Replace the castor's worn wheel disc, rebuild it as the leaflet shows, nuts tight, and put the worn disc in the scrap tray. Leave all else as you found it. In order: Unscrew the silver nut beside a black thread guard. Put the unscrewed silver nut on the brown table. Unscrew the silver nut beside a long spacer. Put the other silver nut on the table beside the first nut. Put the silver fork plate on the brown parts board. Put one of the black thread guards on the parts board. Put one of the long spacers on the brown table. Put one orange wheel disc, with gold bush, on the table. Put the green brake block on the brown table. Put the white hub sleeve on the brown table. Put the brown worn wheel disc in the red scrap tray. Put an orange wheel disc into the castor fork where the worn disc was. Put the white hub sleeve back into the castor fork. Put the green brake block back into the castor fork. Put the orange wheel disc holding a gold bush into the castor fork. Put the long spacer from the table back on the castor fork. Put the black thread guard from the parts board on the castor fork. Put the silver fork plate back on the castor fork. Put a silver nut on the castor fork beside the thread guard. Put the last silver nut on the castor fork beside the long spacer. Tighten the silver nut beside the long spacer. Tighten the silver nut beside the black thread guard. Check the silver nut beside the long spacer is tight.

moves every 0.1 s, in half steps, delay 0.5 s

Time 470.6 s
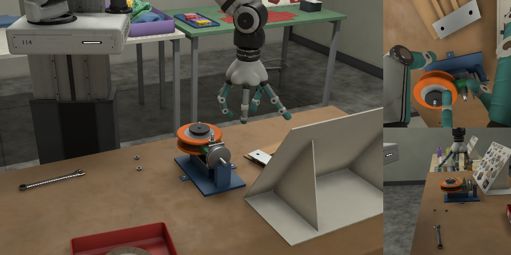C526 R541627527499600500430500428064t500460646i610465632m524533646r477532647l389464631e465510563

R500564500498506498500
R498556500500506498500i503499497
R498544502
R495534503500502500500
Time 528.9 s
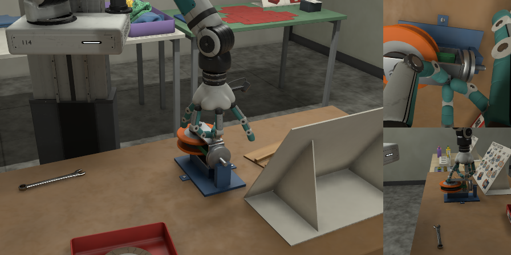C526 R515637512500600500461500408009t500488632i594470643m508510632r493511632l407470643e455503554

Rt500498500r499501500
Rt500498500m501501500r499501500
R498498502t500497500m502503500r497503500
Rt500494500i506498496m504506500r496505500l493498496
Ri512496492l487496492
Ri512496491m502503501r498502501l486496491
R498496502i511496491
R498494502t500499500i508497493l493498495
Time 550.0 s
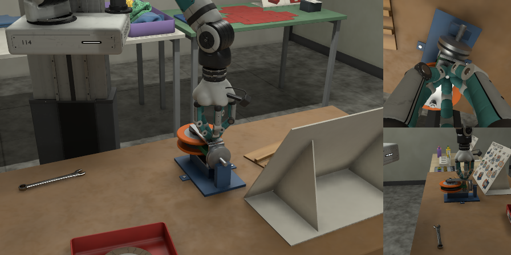C526 R516634512500600500403500523008t500489646i511496647m507511647r492510647l489496647e454502554

Ri494501496m497495497
Rt500503498i493501496m496494496r505495496l508502495
Rt500502499i494501497m497495497r504496497l507502496
Rt500497500i501499499m500499499r501500499l500500499
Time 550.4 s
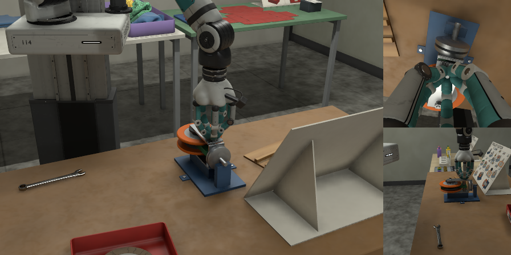C526 R516634512500600500404500527006t500491645i510497646m506510646r492509646l490496646e454501554

Rt500490502i508496501m505505501r497506501l493497501
Rt500488501i511495501m507508501r495508501l490496501
Rt500491501m507509502r494508502l490496501
Rl494498501
Rm501502501r499502501
hold
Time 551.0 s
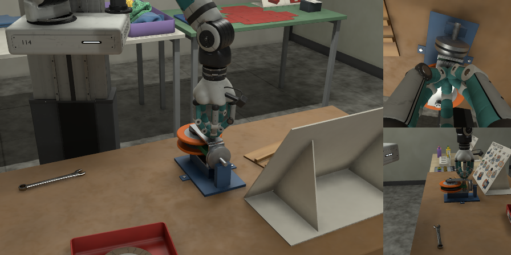C526 R516634512500600500404500527006t500489645i510497645m506509645r493509645l489497645e454501554

R498498502500490500500
R497500504500470500500
R497502504498444500500
R497500504498416500500
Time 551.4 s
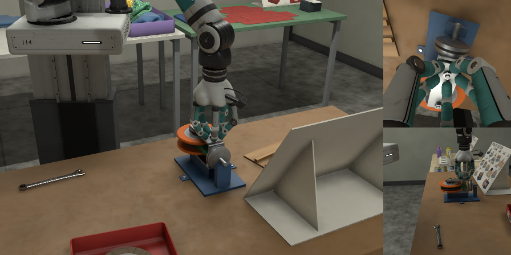C526 R516635512500600500404500527025t500480646i519494646m512517647r488517647l481494647e454502554

R498498502500398500500
R498498502500394500500
R498498502500394500500
R500498502500392500500
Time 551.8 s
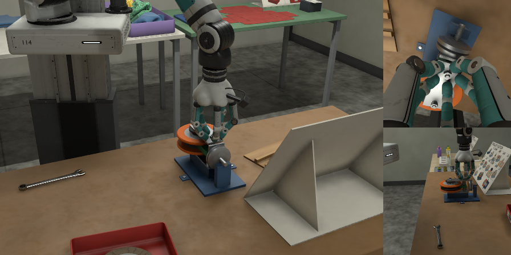C526 R516635512500600500400500505025t500480646i519494646m512517647r488517647l480494647e454502554

R500498502500392500500
R498498502500392500500
R498498502500392500500
R496498501500392500500
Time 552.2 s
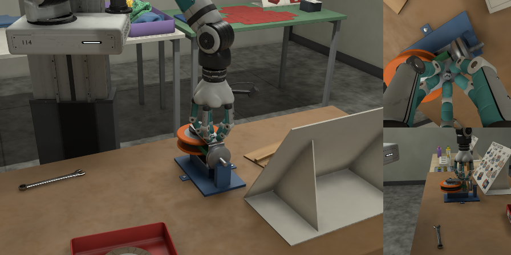C526 R515635512500600500425500434025t500480646i519494646m512517647r488517647l480494647e454502554

R496498501500394500500
R496498501500394500500m500498499
R497498504500392500500
R497498506500392500500
